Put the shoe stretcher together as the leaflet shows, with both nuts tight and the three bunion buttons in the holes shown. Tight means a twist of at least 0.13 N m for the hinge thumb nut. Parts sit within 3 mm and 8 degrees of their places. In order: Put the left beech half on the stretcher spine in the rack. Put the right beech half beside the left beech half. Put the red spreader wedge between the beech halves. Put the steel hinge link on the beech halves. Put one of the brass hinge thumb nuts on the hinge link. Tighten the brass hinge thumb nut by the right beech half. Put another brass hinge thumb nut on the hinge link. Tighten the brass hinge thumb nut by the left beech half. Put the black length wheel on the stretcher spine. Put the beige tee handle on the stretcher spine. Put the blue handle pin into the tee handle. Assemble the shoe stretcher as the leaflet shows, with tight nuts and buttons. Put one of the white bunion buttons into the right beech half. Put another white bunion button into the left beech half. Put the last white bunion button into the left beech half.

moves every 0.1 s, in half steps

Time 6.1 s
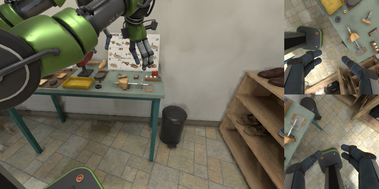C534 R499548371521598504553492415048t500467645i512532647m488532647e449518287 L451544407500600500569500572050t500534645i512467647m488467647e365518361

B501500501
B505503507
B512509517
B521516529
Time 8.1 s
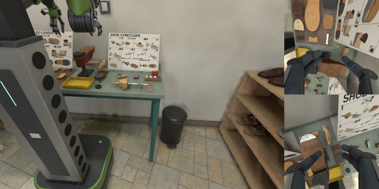C534 R412548516513598517596492474048t500467645i512532647m488532647e433518418 L352545510500600500502500600050t500534645i512467647m488467647e321518416

hold
hold
hold
hold
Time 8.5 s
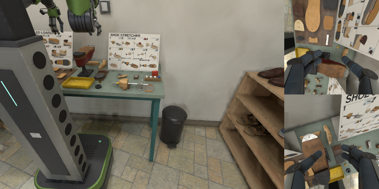C534 R412548516513598517596492474048t500467645i512532647m488532647e432518420 L352544509500600500501500600050t500534645i512467647m488467647e320518416

hold
hold
hold
hold
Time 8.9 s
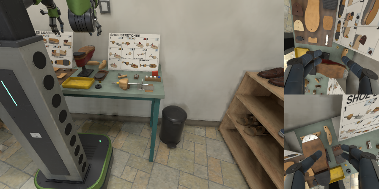C534 R411548517513598517596492474048t500467645i512532647m488532647e432518421 L352545510500600500501500600050t500534645i512467647m488467647e321518417

hold
hold
hold
hold
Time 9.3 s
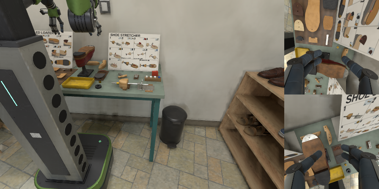C534 R411548516513598517596492474048t500467645i512532647m488532647e432518421 L352544509500600500501500600050t500534645i512467647m488467647e321518417

R500504504t500499500i500501500m500501500
R502508508501502502500
R502516514502502504500
R504522518503504505500
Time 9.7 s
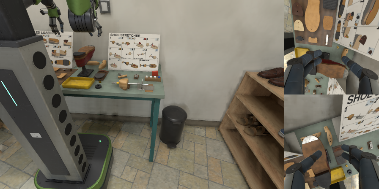C534 R412550519512598517596493473049t500467645i512533647m488533647e432518421 L352544510500600500501500600050t500534645i512467647m488467647e321518417

R503528525503504505500
R502532528502504508500
R502534532502504508500
R500534533503504507500
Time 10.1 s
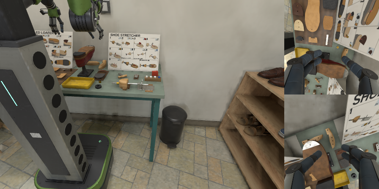C534 R412556524507598518596498471049t500466645i512533647m488533647e432518424 L352544509500600500501500600050t500534645i512467647m488467647e321518417

R500534533503506507500
R498534529503506507500
R498534529504506509500
R498532529504504509500
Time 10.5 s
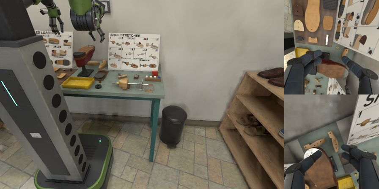C534 R412562530504598519594503467049t500466645i512533647m488533647e432518427 L352544509500600500501500600050t500534645i512467647m488467647e321518417

R497532528504504509500
R497534528503504507500
R496534529503504507500
R494534529502504510500
